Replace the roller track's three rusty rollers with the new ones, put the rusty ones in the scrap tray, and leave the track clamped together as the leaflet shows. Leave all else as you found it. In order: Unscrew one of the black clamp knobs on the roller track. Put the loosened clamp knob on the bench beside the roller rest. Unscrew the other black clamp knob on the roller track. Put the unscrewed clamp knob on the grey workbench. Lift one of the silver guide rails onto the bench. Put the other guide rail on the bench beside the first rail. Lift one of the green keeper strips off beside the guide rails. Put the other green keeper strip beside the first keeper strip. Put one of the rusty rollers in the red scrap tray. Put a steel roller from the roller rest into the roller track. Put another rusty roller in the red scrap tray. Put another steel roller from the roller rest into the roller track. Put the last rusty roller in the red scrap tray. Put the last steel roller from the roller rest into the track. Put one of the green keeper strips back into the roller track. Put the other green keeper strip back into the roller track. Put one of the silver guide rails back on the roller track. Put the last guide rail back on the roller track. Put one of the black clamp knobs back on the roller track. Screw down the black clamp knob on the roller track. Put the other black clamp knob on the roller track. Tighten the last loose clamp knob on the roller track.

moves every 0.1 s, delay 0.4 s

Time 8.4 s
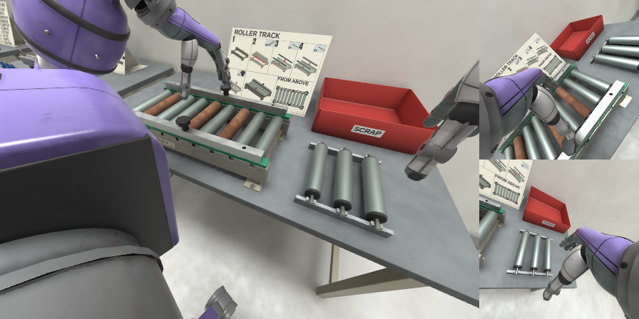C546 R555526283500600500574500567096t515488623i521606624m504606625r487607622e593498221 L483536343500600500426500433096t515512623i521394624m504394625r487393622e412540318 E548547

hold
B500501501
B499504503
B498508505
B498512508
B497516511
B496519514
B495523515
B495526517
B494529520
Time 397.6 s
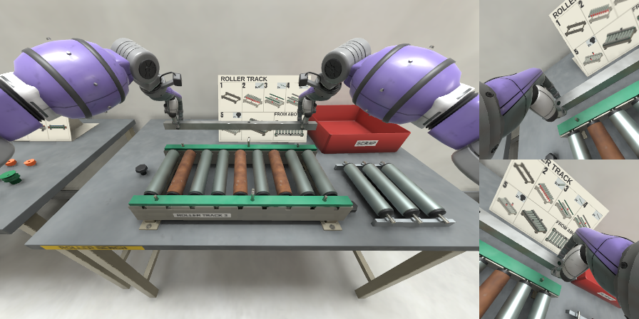C538 R553560379500600499500501600008t515530624i516560626m507545563r490543555e588528290 L448560379500600499500499400007t515469624i515438625m507456563r490458556e413523289 E500539

R499522512 L500522512
R499528506 L501527506
R500528502 L501528503t505471488m500499500r500499500
R500529500 L500529500
R500528500 L500528499
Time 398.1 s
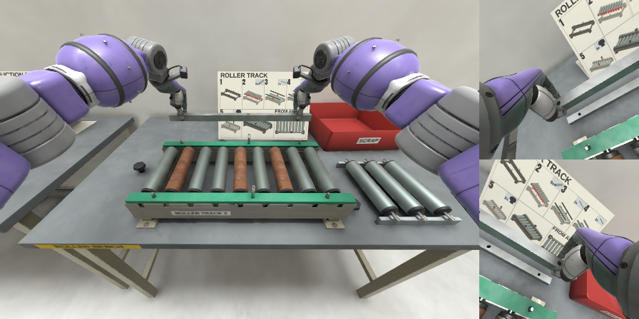C539 R553561392500600499500501600007t515530624i516560626m507545563r490543555e571526296 L448561392500600499500499400007t515469624i515438625m507456563r490458556e430522296 E500539

R499525500 L500525500
R500521500 L500521500
R500518499 L501518500
R500514499 L500513500
R500510500 L500509500
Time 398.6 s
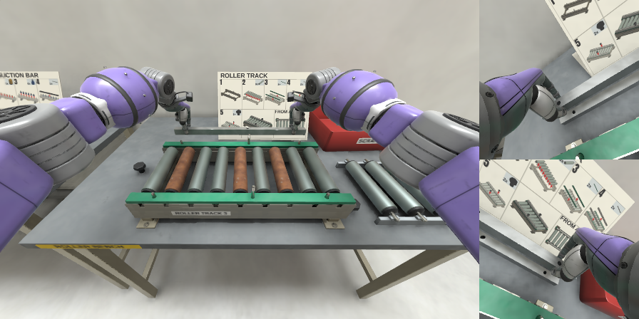C539 R553577394500600500500500600007t515530624i516560626m507545563r490543555e570534297 L448577393500600500500500400007t516469624i516438625m507455563r490457556e430531296 E500539

R499506500 L500506500
R499502500
hold
hold
hold
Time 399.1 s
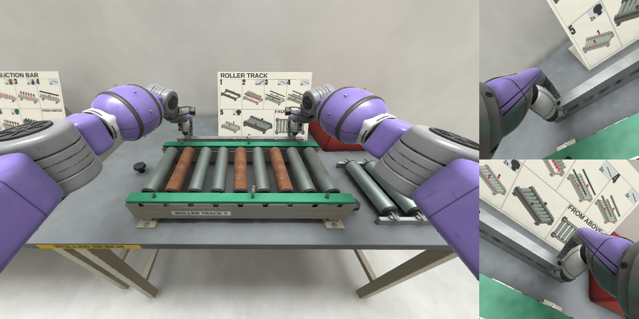C539 R553587394500600500500500600007t515530624i516560626m507545563r490543555e570538296 L448586394500600500500500400007t516469624i516438625m507455563r490457556e431536296 E500539

R500501500 L500501500
R500503501 L500503500
R500503501 L500504501
R500502501 L500503501
R500502501 L501502500
R500502500 L500501500
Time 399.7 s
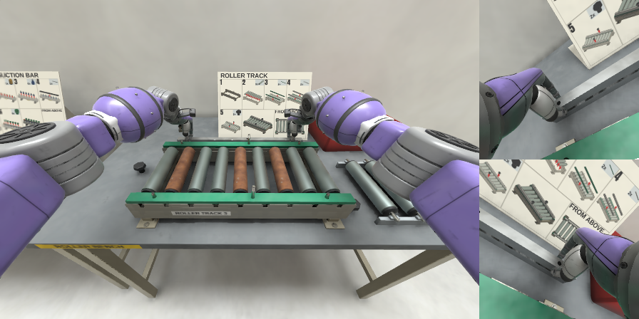C539 R553588394500600500500500600007t515530624i516560626m507545563r490543555e570539296 L448588394500600500500500400007t516469624i516438625m507455563r490457556e431536296 E500539

L500501500
R500501500 L500501500
R500502499 L500501500
R500502499 L500501500
R500502499 L500502500
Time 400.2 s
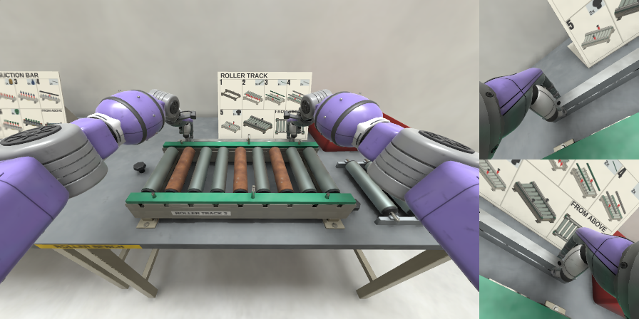C539 R553590394500600500500500600007t515530624i516560626m507545563r490543555e568539297 L448590394500600500500500400007t516469624i516438625m507455563r490457556e432537297 E500539

R500499500 L500499500
hold
hold
hold
hold
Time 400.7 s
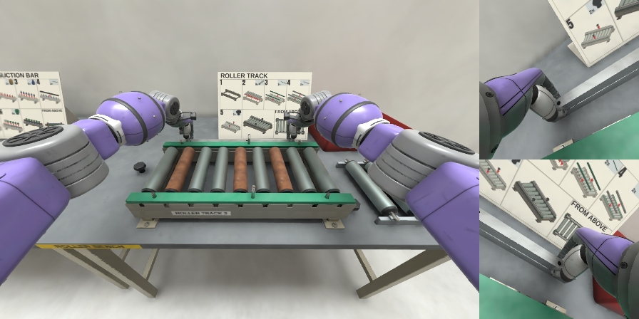C539 R553590394500600500500500600007t515530624i516560626m507545563r490543555e569540297 L448590394500600500500500400007t516469624i516438625m507455563r490457556e432538297 E500539

hold
R500500500t503520493i504479492 L500500500t502480493i503519493
Rt501505499i501495499 Lt501495499i501505499
Rt500499500i499501500 Lt500501500i500499500
Rt499499500i498501500 Lt500501500i500499500
Rt499499499i499502499 Lt500501500i500498500
Rt500498499i500502499 Lt500502500i500498500
Rt499494500i499508499m500500502r500499503 Lt500507500i500493500m500500502r500501502
Rt499489501i499512500m500499505r500498506 Lt500512500i500489500m500502506r500502506
Rt500492501m500500506r500498508 Lt500509500i500491500m500502507r500503507
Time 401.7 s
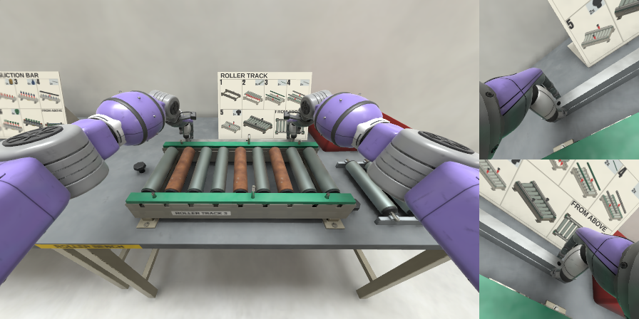C539 R553590395500600500500500600011t516528624i516562626m507545563r490543555e568540297 L448590394500600500500500400011t515471624i515436625m507455563r490457556e432538297 E500539

Ri500506500m499500506 Lm500501508r500502506
Rm499500506r500499505 Lt500501500r500501505
Lm500500504r500500503
Rm500499503r500500502
Rt500501500
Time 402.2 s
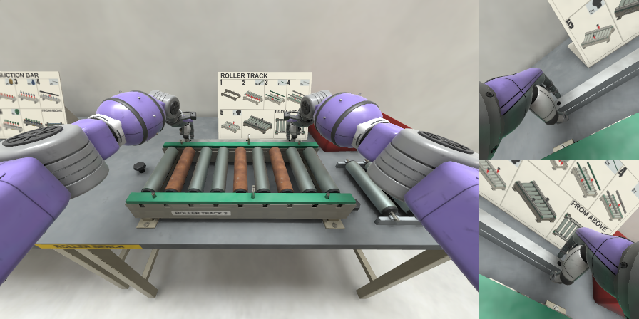C539 R553590394500600500500500600025t515519624i515573625m507544567r490541561e568540297 L448590394500600500500500400025t515481624i515426626m507457568r490459561e432538297 E500539

Rm500500501 Lr500500501
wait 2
R500498500 L500498500
R500495500 L500495500
R500492500 L500491500
R500489500 L500489500
R500484500 L500485500
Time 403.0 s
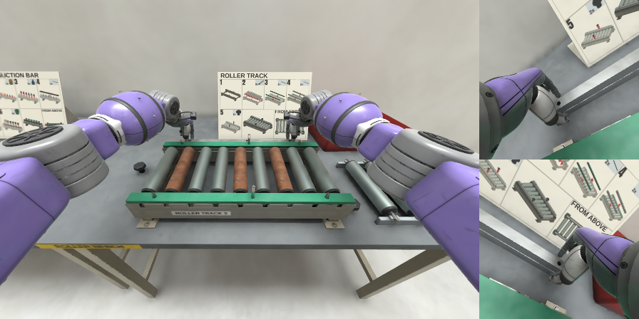C539 R553590394500600500500500600026t515518624i515576625m506543574r490540566e568540297 L448590394500600500500500400026t515482624i515425626m507457574r490460566e432538297 E500539

R500481499 L500482499
R500478499 L500478499
R500476499 L500476499
R499474499 L500474499
R499473498 L500473499
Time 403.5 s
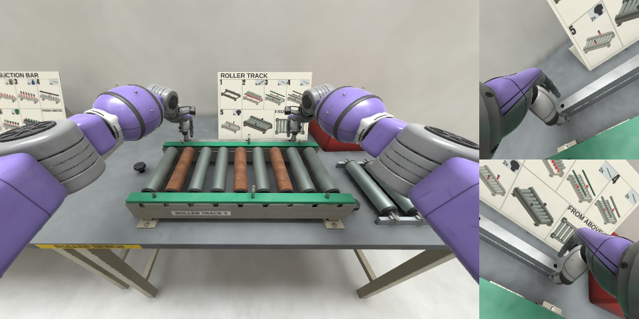C539 R553585394500600500500500600026t515518624i515576625m506543574r490540566e569537297 L448585394500600500500500400026t515482624i515425626m507457574r490460566e432535297 E500539

R500477493 L500476494
R501480488 L500479488
R501487481 L499487481
R500494476 L499494477e469494487
R500499474 L500499475
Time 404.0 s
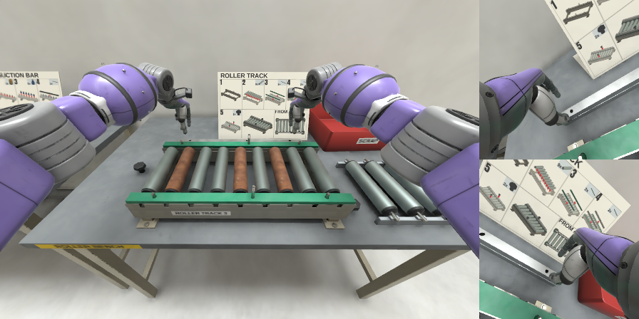C539 R553571394500600500500500600026t515518625i515576625m506543574r490540566e570531297 L448572394500600500500500400026t515482624i515425626m507457574r490460566e431529297 E500539

R500500473 L501501473
R500503474 L500502473
R500505476 L499504475
R500509481 L500509481
R500513488 L500513488
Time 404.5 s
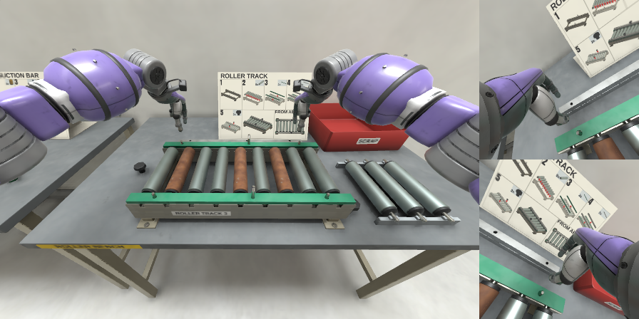C539 R553565383500600501500499600026t515518625i515576625m506543574r490540566e585530291 L448566383500600501500501400026t515482624i515425626m507457574r490460566e416526291 E500539

R500515494 L500514494
R500513498 L500512498
R500509500 L500509500
R500506500 L500506500
L500503500
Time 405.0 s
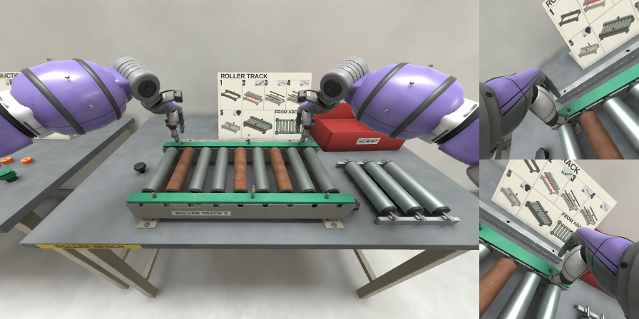C539 R553569372500600501500499600026t515518625i515576625m506543574r490540566e595532285 L448569372500600500500500400026t515482624i515425626m507457574r490460566e406528285 E500539

hold
hold
hold
R500501500 L500501500
R500503500 L500503500
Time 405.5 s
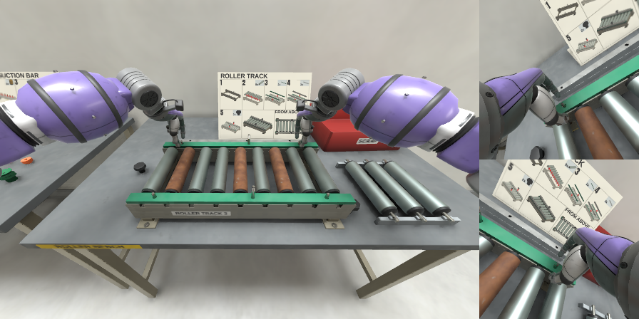C539 R553574371500600500500500600026t515518625i515576625m506543574r490540566e595534284 L448574371500600500500500400026t515482624i515425626m507457574r490460566e406530284 E500539

R500505500 L500504500
R500505500 L500505500
R500504500 L500505500
R500504500 L500505500
R500505500 L500505500
R500505500 L500505500
R500504500 L500504500
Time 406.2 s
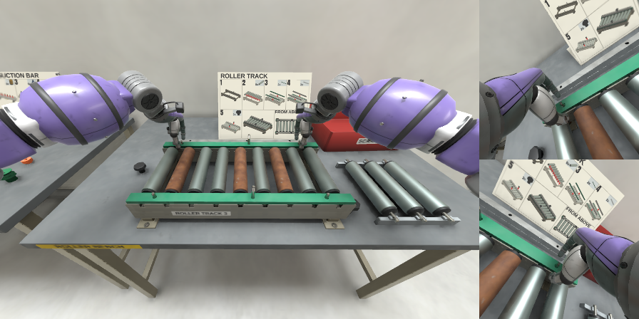C539 R553575371500600500500500600026t515518625i515576625m506543574r490540566e595535284 L448575371500600500500500400026t515482624i515425626m507457574r490460566e405531284 E500539

hold
hold
hold
Rt500505500i500495500 Lt500495500i500505500
hold
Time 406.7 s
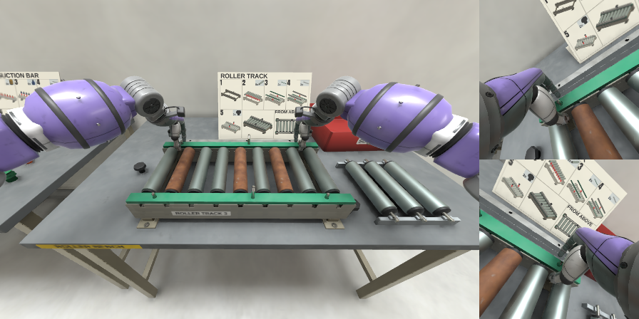C539 R553578371500600500500500600026t515518625i515576625m506543574r490540566e595536284 L448578371500600500500500400026t515482624i515425626m507457574r490460566e405532284 E500539

Rt500505500 Lt500495500i500505500
Rt500504500i500495500 Lt500496500i500505500
Rt500504500i500495500 Lt500496500i500505500
Rt500504500 Lt500496500i500505500
Rt500505500i500495500 Lt500496500i500505500
Rt500505500i500495500 Lt500496500i500501500
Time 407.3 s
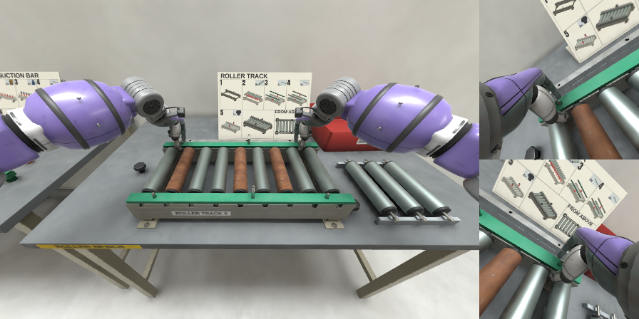C539 R553578371500600500500500600019t515523625i515571625m506543574r490540566e595536284 L448578371500600500500500400019t515477624i516430626m507457574r490460566e405532284 E500539

Rt499500500i500495500 Lt500495500
Rt500504499i500496499 Lt500495499i500508498r500500499
Rt500511497i501490497m500500497r500500498 Lt501489497i502515496m500500497r500500497
Rt501518494i502485494r500500497 Lt501484495i503521494
Rt501518494i502484494m500500497 Li503518494m500500497r500500497
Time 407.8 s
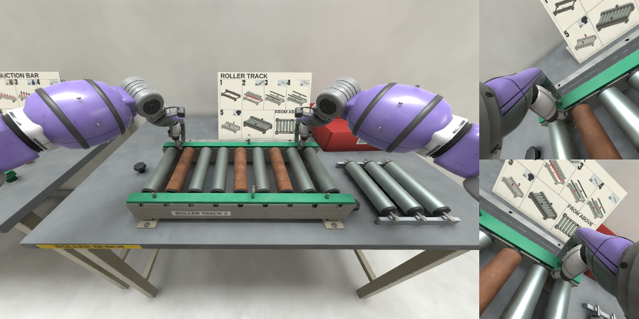C539 R553578371500600500500500600012t515528625i515566626m506543574r490540566e595536284 L448578371500600500500500400012t515472625i515433626m507457574r490460566e405532284 E500539

Rt502519495i503483495m500500497r500500497 Lt501482495i502519494m500500497r500500497
Rt502518495m500500497r500500497 Lm500500497
Rm500500497 Li503518494m500500497r500500497
Rm500500497r500500497 Lm500500497r500499497
hold
Rm500500497r500501497 Lm500500497r500499497
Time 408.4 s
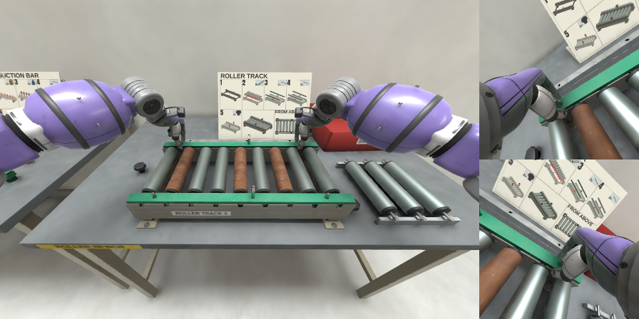C539 R553578371500600500500500600010t515529624i515565625m506544571r490540563e595536284 L448578371500600500500500400010t515471624i515436626m507457571r490460562e405532284 E500539

R500499500 L500499500
R500498500m500500497r500501498 L500498500m500500497r500499498
R500496500 L500496500e500494501
R500494500 L500494500
R500493500m500501499r500501499 L500494500m500499499r500499499
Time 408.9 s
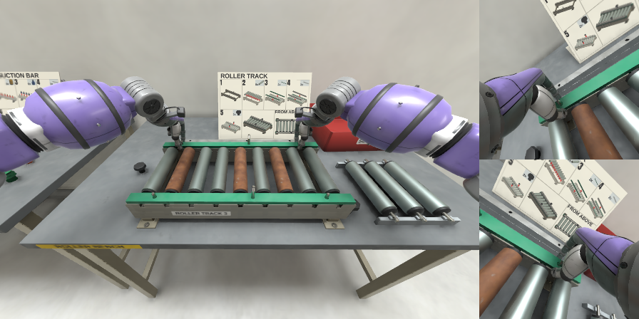C539 R553578371500600500500500600010t515529624i516565626m506544566r490541559e595536284 L448578371500600500500500400010t515471625i515436626m507457566r490459558e405532284 E500539

R500493500 L500494500
R500495500 L500494500
R500494500 L500493500
R500494500 L500494500
R500495500 L500494500
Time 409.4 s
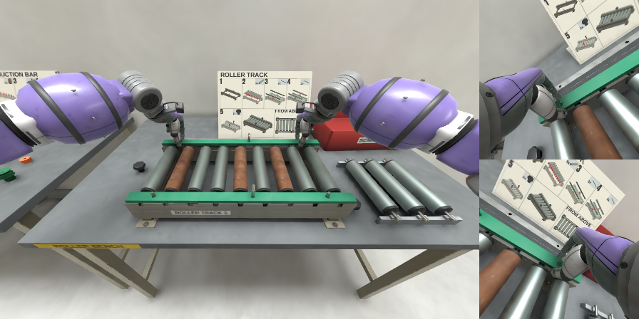C539 R551577368500600500500500600010t516529624i516565626m506544563r490542557e592538281 L445578369500600500499500400010t515471625i515436626m507456563r490458556e402532282 E500539

R500494500 L500494500
R500494500 L500494500
R500494500 L500494500
R500494500 L500495500
R500494500 L500495500
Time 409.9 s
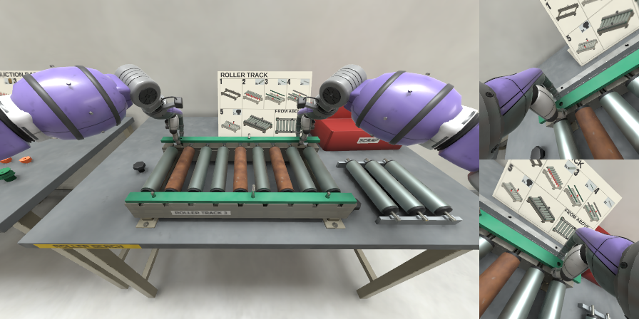C539 R553572371500600500500500600010t516529624i516565626m506545563r490542556e595534284 L448571371500600500500500400011t515471625i515436626m507456563r490457555e406528284 E500539

R500494500 L500494500
R500494500 L500494500
R500494500 L500494500
R500494500 L500494500
R500494500 L500494500
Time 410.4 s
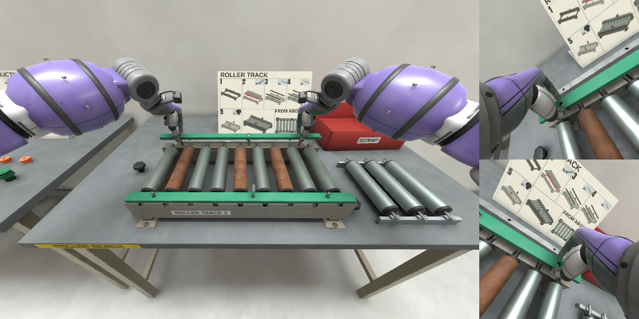C539 R553568371500600500500500600010t516529624i516565626m506545563r490542556e595532285 L448569371500600500500500400011t515471625i515436626m507456563r490457555e406527284 E500539

R500494500 L500494500
R500494500 L500494500
R500494500 L500494500
R500494500 L500494500
R500495500 L500494500
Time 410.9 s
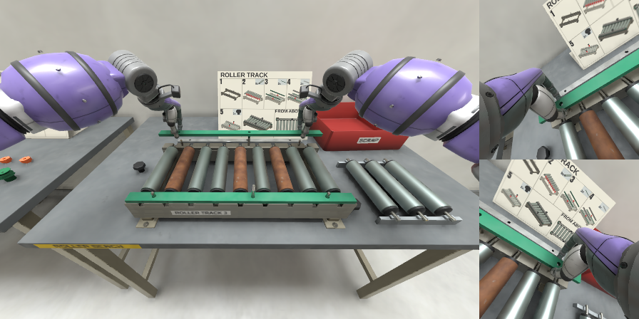C539 R553565371500600500500500600010t516529624i516565626m506545563r490542556e595531285 L448565371500600500500500400011t515471625i515436626m507456563r490457555e406526284 E500539

R500494500 L500494500
R500495500 L500495500
hold
hold
hold
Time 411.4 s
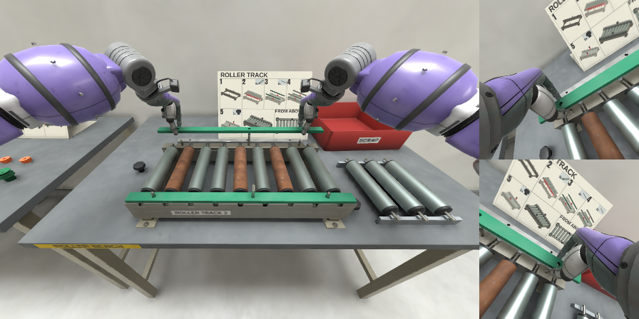C539 R553562371500600500500500600010t516529624i516565626m506545563r490542556e594530285 L448562371500600500500500400011t515471625i515436626m507456563r490457555e406524284 E500539

R500500502 L500500502
R500499505 L500500505
R500499508 L500500508
R500500511 L500500511
R500500516 L501499515
R500500519 L501499519
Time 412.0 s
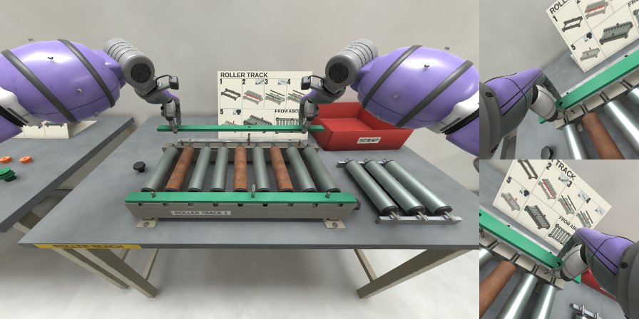C539 R553561371500600500500500600010t516529624i516565626m506545563r490542556e594529285 L448561371500600500500500400011t515471625i515436626m507456563r490457555e407524285 E500539

R500499523 L500500524
R500499526 L500500527e527496514
R500502527 L500503527
R500507525 L500506525
R500514520 L500514520
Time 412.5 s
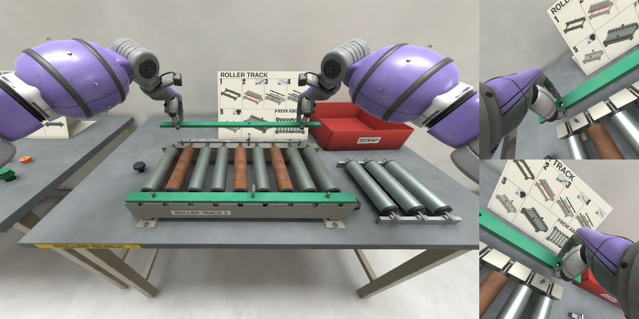C539 R553561379500600500500500600010t516529624i516565626m506545563r490542556e588528289 L448561379500600500500500400011t515471625i515436626m507456563r490457555e413524289 E500539

R500521513 L500521513501499501500
R500525507 L500525507
R500526503 L500527503
R500524501 L500524501
R500521500 L500520500
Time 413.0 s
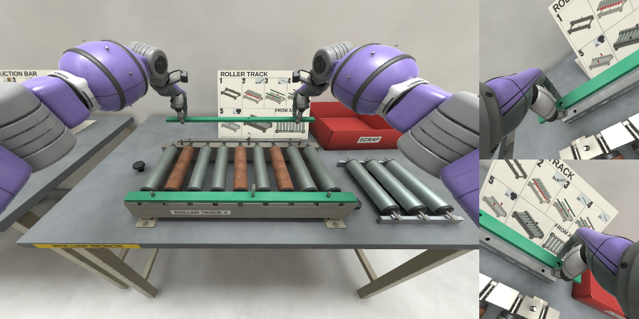C539 R551566389500600500500500600010t516529624i516565626m506545563r490542556e569530293 L446566390500600499499499400011t515471625i515436626m507456563r490457555e426527294 E500539

R500517499 L500517499
R500513500 L500513500e501504499
R500509500 L500509500
R499506500 L500506500
hold
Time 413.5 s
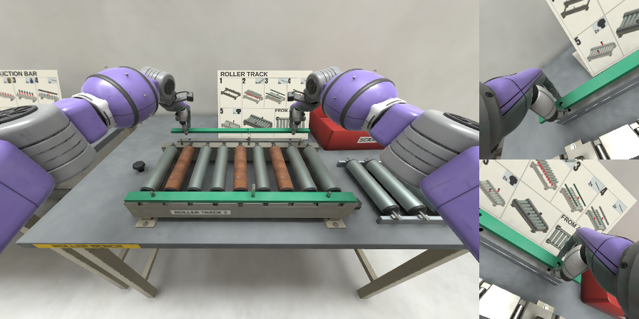C539 R551579391500600500500500600010t516529624i516565626m506545563r490542556e567536294 L446580392500600500500500400011t515471625i515436626m507456563r490457555e428534294 E500539

R500500500 L500500500
hold
hold
L500500500
R500501500t503517495i502482494r500501500 L500502500
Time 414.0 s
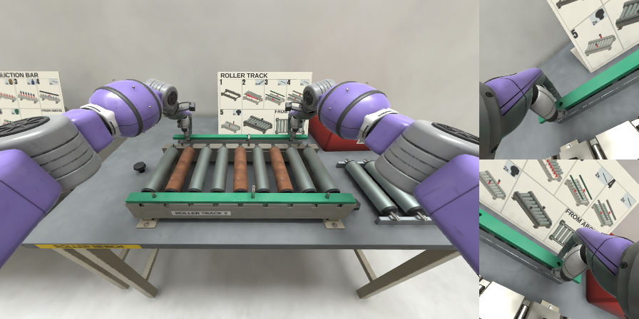C539 R553583394500600500500500600010t516529624i516565626m506545563r490542556e570536297 L448583394499600500501500400011t515471625i515436626m507456563r490457555e431534297 E500539

R500503500 L500504499
R500504500 L500504499
R499504500 L499503500
R500503500 L500502500
R500502500 L501502500
R500502500 L500502500t503482494
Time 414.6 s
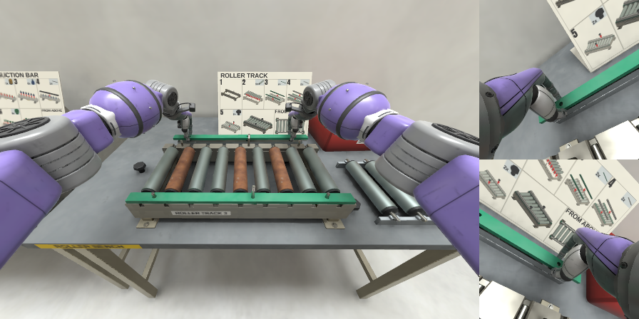C539 R553583394500600500500500600010t516529624i515565625m506545563r490543556e570537297 L448584394500600500501500400011t515471625i515436626m507456563r490457555e431534297 E500539

R500502500 L500502500
R500502500
R500502500 L500501500
R500502500 L500502500
R500502500 L500503500
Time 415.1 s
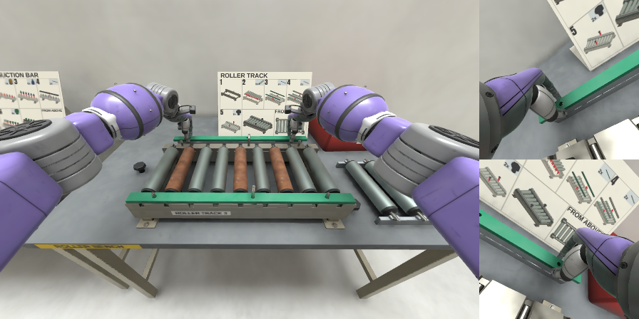C539 R553585394500600500500500600010t516529624i515565625m506545563r490543556e570537297 L448585394499600500501500400011t515471625i515436626m507456563r490457555e431535296 E500539

R500502500 L500503500
R500500500 L500500500
hold
hold
hold
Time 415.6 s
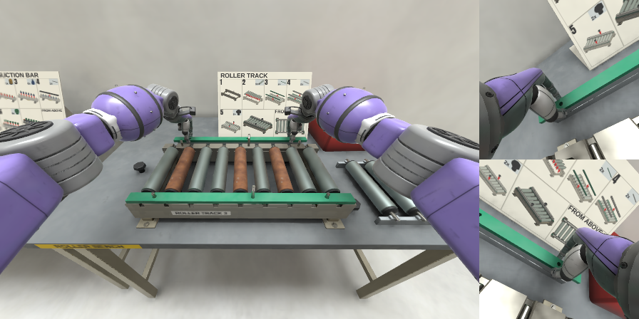C539 R553586394500600500500500600010t516529624i515565625m506545563r490543556e570538297 L448586394500600500501500400011t516471624i515436626m507456563r490457555e431536297 E500539

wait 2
Rt501515496i502485495 Lt501485496i502515496
Rt501506499i501494499 Lt501494499i501506499
Rt500499500i500501500 Lt500501500i500499500
Lt500501500
Rt500498500i500502500 Lt500502500i500499500
Rt500498500i500502500 Lt500502500i500498500
Rt500496500i500504500m500500501 Lt500504500i500495500m500500501r500500501
Rt500491500i500508500m500499505r500498504 Lt500509500i500490499m500501505r500502505
Rt500493500m500500506r500499505 Lt500507500m500502507r500503506
Rm500500506r500499505 Li500495500m499501507r500503507
Rm500500506r500499505 Lm499500506r500501506
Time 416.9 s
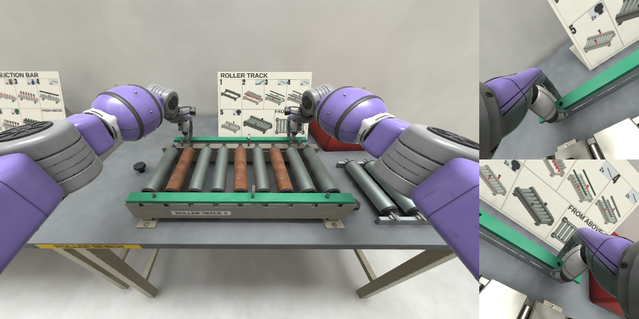C539 R553586394500600500500500600015t515526625i515568626m506545563r490543556e570538297 L448586394500600500501500400015t515474625i515433626m507456563r490457555e431536297 E500539

Rm500499505r500499505 Lm500499504
Rr500499504 Lm500499503
Rm500500502
Rr500499501 Lr500500501
hold
